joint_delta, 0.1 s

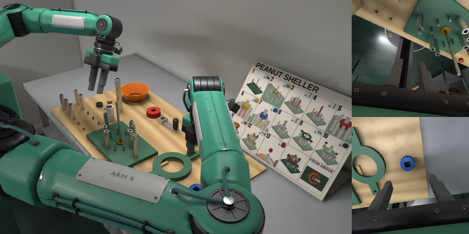R joints 89 73 -86 118 -88 93 -125, 483 -381 150, 0 0 -100, -17 -98 0, 70. L joints 95 29 -89 99 120 -97 81, 487 72 200, -43 -7 -90, 15 -99 0, 29. Torso joints 629. Camera -71 -777 723, 63 55 -54, 66 -75 1

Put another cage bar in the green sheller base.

L493557500529491486475500
